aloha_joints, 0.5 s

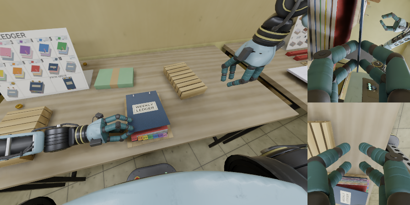R joints -16 102 43 117 -66 107 27, 357 -349 191, 0 0 -100, -99 -17 0, 12, tips 18 -21 131, 19 8 131, -19 8 131, -19 -21 131. L joints -47 113 11 142 39 32 -143, 292 46 91, 7 -99 -11, 24 -9 97, 2, tips 18 10 130, 19 -8 130, -19 -9 131, -19 9 131. Torso joints 604. Base. Camera 125 -13 446, 58 -10 -80, -18 -98 0
[-0.817, 1.974, 0.197, 2.482, 0.688, 0.556, -2.500, 0.01, 0.018, 0.010, 0.130, 0.019, -0.008, 0.130, -0.019, -0.009, 0.131, -0.019, 0.009, 0.131, -0.272, 1.780, 0.743, 2.043, -1.159, 1.875, 0.475, 0.11, 0.018, -0.021, 0.131, 0.019, 0.008, 0.131, -0.019, 0.008, 0.131, -0.019, -0.021, 0.131, 0.604, 0.000, 0.000, 0.000]

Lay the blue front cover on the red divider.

[-0.599, 2.066, 0.017, 2.488, 0.615, 0.576, -2.383, 0.03, 0.018, 0.011, 0.130, 0.019, -0.009, 0.130, -0.019, -0.009, 0.129, -0.019, 0.010, 0.131, -0.272, 1.781, 0.743, 2.043, -1.159, 1.874, 0.475, 0.11, 0.018, -0.021, 0.131, 0.019, 0.008, 0.131, -0.019, 0.008, 0.131, -0.019, -0.021, 0.131, 0.604, 0.000, 0.000, 0.000]
